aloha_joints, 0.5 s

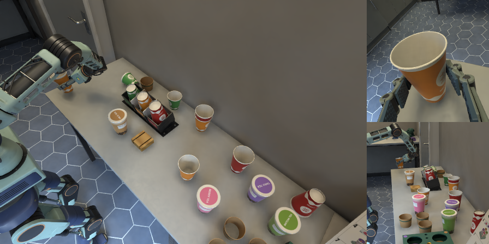R joints -8 70 27 77 33 60 -125, 412 427 88, -52 65 -55, 80 59 -6, 65. Torso joints 407. Base. Camera 175 -659 915, 49 40 -78, 69 -72 6
[-0.137, 1.215, 0.479, 1.340, 0.574, 1.045, -2.179, 0.47, 0.407, 0.000, 0.000, 0.000]

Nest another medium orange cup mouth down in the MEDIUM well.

[-0.247, 1.018, 0.299, 1.386, 0.435, 1.001, -1.924, 0.47, 0.407, 0.000, 0.000, 0.000]
